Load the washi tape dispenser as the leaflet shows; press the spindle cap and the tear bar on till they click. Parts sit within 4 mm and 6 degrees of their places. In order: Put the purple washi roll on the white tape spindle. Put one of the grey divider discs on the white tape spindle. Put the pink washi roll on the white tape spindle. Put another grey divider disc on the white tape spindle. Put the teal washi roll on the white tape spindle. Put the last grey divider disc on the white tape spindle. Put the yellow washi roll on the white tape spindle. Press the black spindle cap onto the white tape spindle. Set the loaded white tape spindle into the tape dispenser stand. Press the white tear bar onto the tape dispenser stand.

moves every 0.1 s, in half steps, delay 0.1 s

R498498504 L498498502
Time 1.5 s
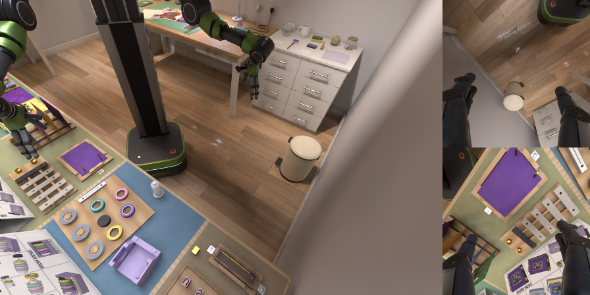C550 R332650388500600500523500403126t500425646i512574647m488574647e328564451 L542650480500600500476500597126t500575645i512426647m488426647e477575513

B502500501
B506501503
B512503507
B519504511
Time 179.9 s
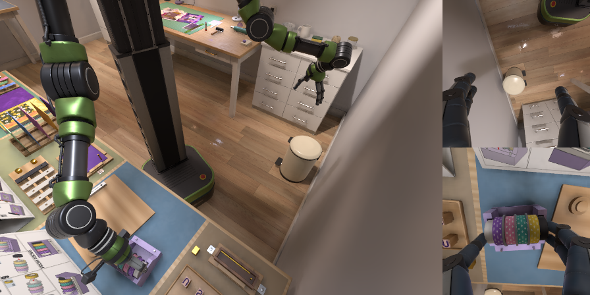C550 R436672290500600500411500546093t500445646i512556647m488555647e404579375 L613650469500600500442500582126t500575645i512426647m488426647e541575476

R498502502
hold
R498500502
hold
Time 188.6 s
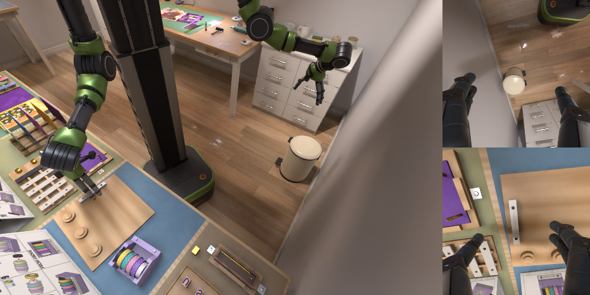C550 R379674354500600500577499436109t500436645i512562647m488563647e394595426 L613650469500600500442500582126t500575645i512426647m488426647e541575475

hold
hold
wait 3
R498502500
hold
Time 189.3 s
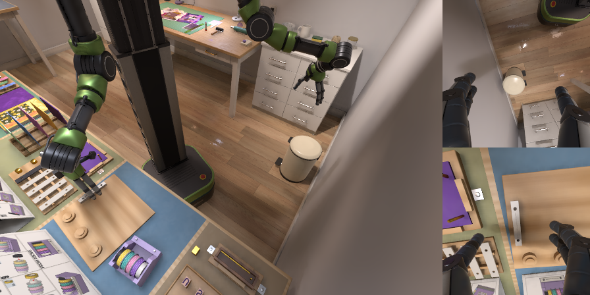C550 R379674354500600501577500436109t500436645i512562647m488563647e394595425 L613650469500600500442500582126t500575645i512426647m488426647e541575476

hold
hold
Rt500504500i500497500m500496500
R498502500t500512500i500489500m500488500
R498504502t500512500m500488500
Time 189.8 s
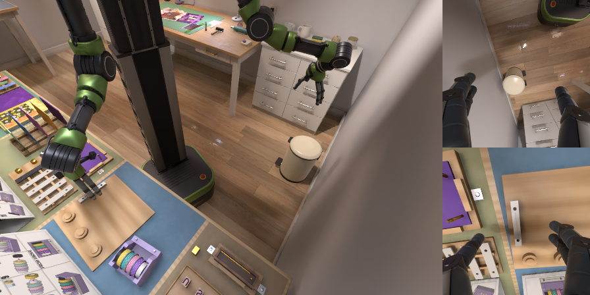C550 R379675354500600501577500436105t500439646i512561647m488561647e394595425 L613650469500600500442500582126t500575645i512426647m488426647e541575476

R498508502t500512500i500489500m500488500
R498512500t500512500i500489500m500488500
R498514500t500512500i500489500m500488500
R498514500t500512500i500489500m500488500
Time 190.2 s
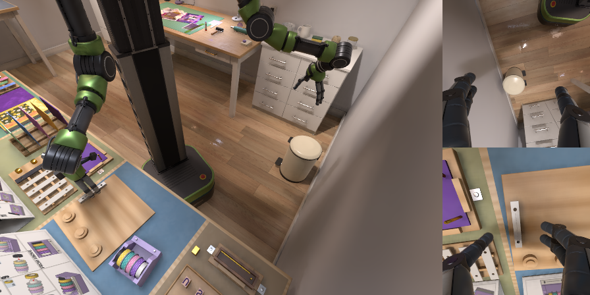C550 R379676354500600501577500436074t500455646i512546647m488545647e394595425 L613650469500600500442500582126t500575645i512426647m488426647e541575476

R498512500t500512500i500488500m500488500
R498512500t500512500i500488500m500488500
R498514500t500511500i500488500m500488500
R498514500t500505500i500493500m500495500
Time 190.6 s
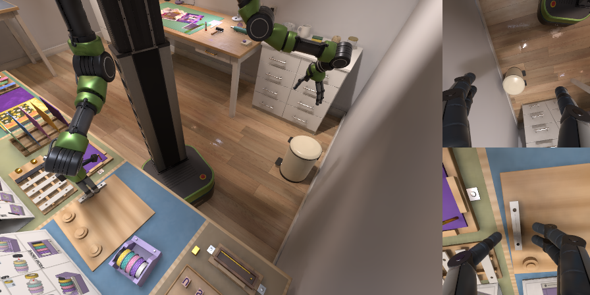C550 R379679354500600501577500436045t500469646i512533647m488531647e394595424 L613650469500600500442500582126t500575645i512426647m488426647e541575476

R498514500t500504500i500494500m500495500
R498514502t500503499i500498499m500498499
R498514502t500507498i500495499m500495499
R498514502t500502500i500497500m500498500
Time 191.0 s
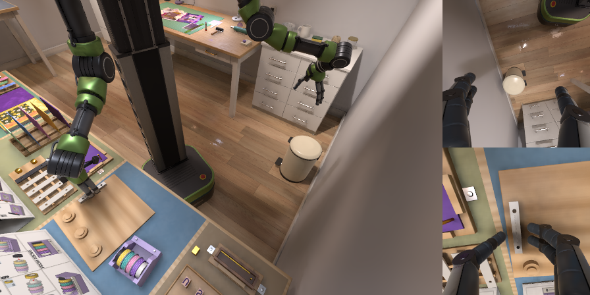C550 R379681354500600501577500436033t500475645i512526647m488525646e394595423 L613650469500600500442500582126t500575645i512426647m488426647e541575476

R498514502t500505499i500495499m500496499
R498514502t500497501i500500501m500501501
R498512502
R498512500
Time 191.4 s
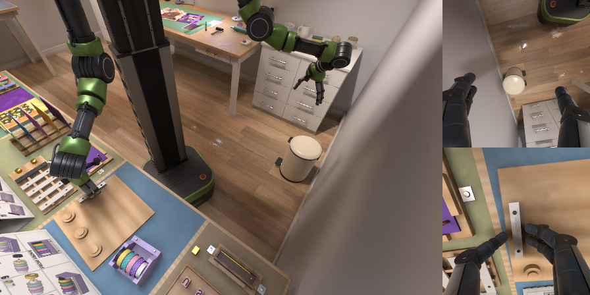C550 R379684354500600501577500436028t500477645i512523647m488523646e394595422 L613650469500600500442500582126t500575645i512426647m488426647e541575476

R498512500
R498508500i500500499
R498504500
hold
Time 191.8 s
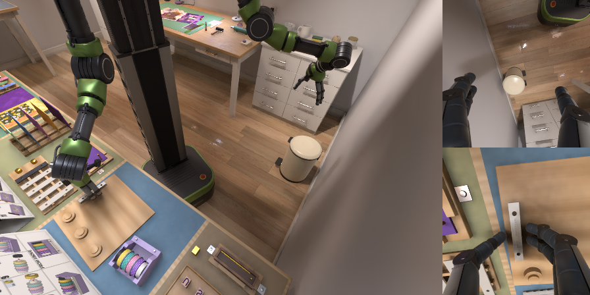C550 R379686354500600501577500436032t500475645i512524647m488524647e394595421 L613650469500600500442500582126t500575645i512426647m488426647e541575476

hold
Rt500503500i500497500m500496500
Rt500505500i500496500m500494500
Rt500505500i500496500
Rt500505500i500496500m500494500
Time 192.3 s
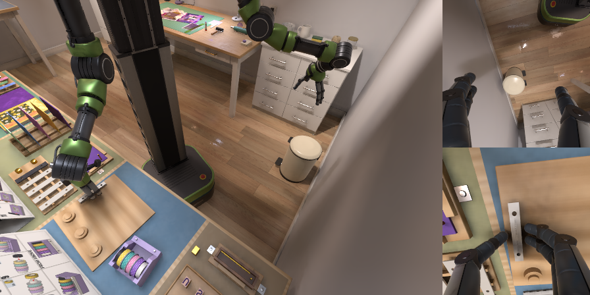C550 R379686354500600501577500436025t500478645i512521646m488520647e394595421 L613650469500600500442500582126t500575645i512426647m488426647e541575476

Rt500505500i500496500m500494500
Rt500505500i500496500m500494500
Rt500505500i500496500m500494499
Rt500501500i500496500m500499499
